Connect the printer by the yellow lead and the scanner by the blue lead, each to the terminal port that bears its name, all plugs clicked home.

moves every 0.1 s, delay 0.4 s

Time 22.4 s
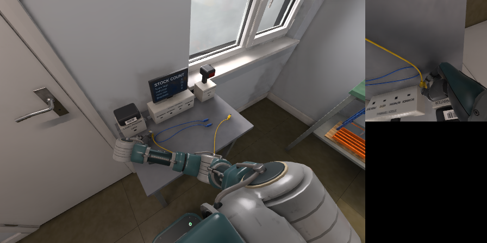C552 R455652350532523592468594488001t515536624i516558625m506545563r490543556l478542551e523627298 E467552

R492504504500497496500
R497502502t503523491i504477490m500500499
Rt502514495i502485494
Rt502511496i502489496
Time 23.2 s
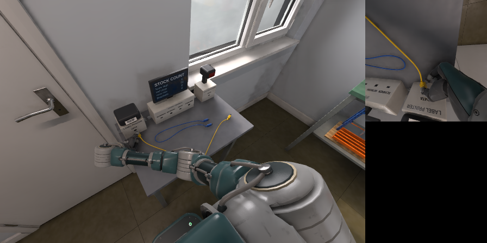C552 R440657352522515596497599486001t515536624i516558625m506545562r490543556l478542551e506622299 E467552

R495500503499497500500
R497500502
R499500501
R500498500
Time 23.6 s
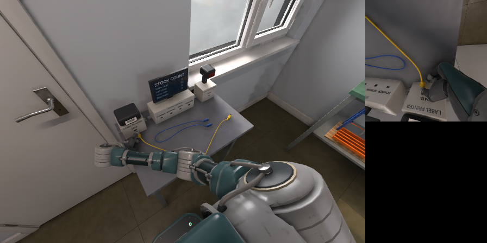C552 R440657352521515597496599486001t515535624i516558625m506545562r490543556l478542551e506622299 E467552

R500497500
R500497500
R500498500501501500500t501511497i502488496
R500498501502502501500
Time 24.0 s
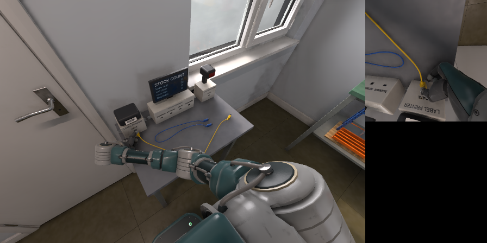C552 R438657354518516597497599485001t515535624i516558625m506545562r490543556l478542551e506621300 E467552

R498501501504504502500
R496503501505504504500t501514495i502485494
R495503501503504504500t502517494i503482493
R496501501501503503500t502515495i503486495
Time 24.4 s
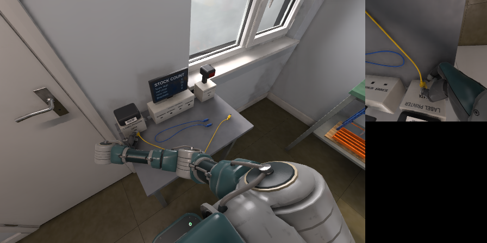C552 R438656354519516597497599485001t515535624i516558625m506545562r490543556l478542551e506621300 E467552

R496500502501501501500t502517494i503483494
R496499503502500500500t501520492i503481492
R497499502502500499500t501523491i503478490
Rt502525489i504475488
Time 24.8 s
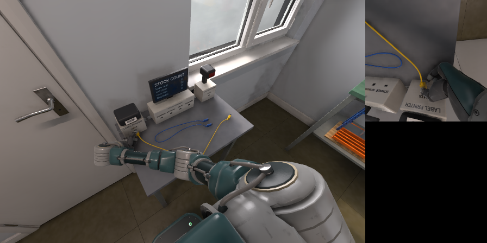C552 R437657354524512596492599490001t515535624i516558625m506545562r490543556l478542551e504621299 E467552

Rt502526488i503474487
R499499501
Rt503527488i505473487
R498499503t503528488i504472486
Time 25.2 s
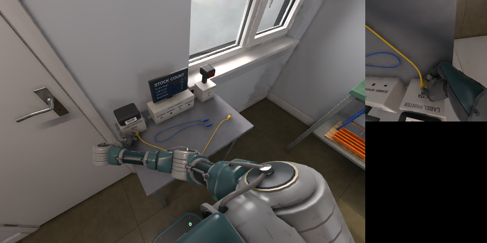C552 R436657355525510596491599492000t516536624i517557625m506545562r490543556l478542551e502620299 E467552

R497500505500500501500
R495499508t503528487
R493498509
R493497510500499500500
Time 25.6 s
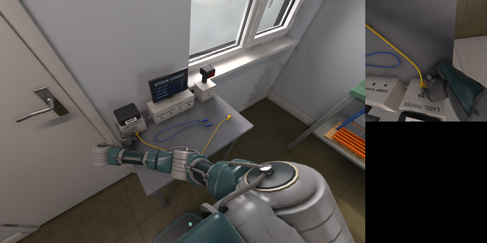C552 R436657355525510596491599492000t515536624i517557625m506545562r490543556l478542551e501620299 E467552

R493498508
hold
hold
R499498503
